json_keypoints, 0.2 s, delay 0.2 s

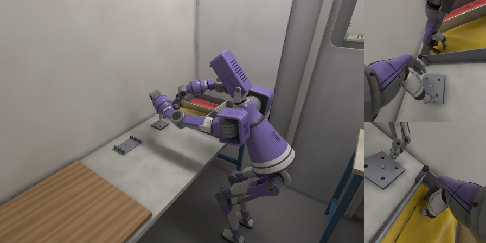R 694 -102 843, -18 -1 -98, 98 6 -19, 11, tips 15 28 124, 16 65 125, 6 44 74, -10 40 66. L 700 67 904, -6 8 -99, -58 81 10, 70, tips 15 -4 125, 21 -89 125, 4 -89 125, -13 -90 122. Base. Camera -335 1154 1760, 52 -68 -52, -80 -60 -2
{"right": {"points": [716.2, -100.4, 961.3, 679.0, -102.7, 846.3, 709.2, -100.9, 840.6], "thumb": [15.3, 28.4, 123.6], "index": [15.5, 64.9, 125.0], "middle": [6.3, 43.6, 73.6], "ring": [-9.9, 40.0, 65.7]}, "left": {"points": [707.3, 57.0, 1023.1, 673.8, 102.9, 908.2, 726.2, 30.5, 899.2], "thumb": [14.8, -4.3, 124.7], "index": [20.7, -88.9, 125.4], "middle": [4.1, -89.2, 125.2], "ring": [-12.8, -90.2, 121.8]}, "base": [0.0, 0.0, 0.000]}

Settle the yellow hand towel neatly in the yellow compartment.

{"right": {"points": [713.9, -100.8, 960.5, 682.8, -102.7, 844.0, 706.5, -101.3, 840.2], "thumb": [15.4, 31.6, 123.9], "index": [15.5, 60.6, 125.4], "ring": [-9.5, 40.2, 65.9]}, "left": {"points": [707.3, 57.1, 1023.1, 673.9, 103.0, 908.3, 726.3, 30.5, 899.2], "thumb": [14.9, -3.9, 124.7], "index": [20.7, -88.7, 125.4], "middle": [4.1, -88.8, 125.2], "ring": [-12.8, -90.0, 121.8]}, "base": [-0.1, 0.0, 0.000]}
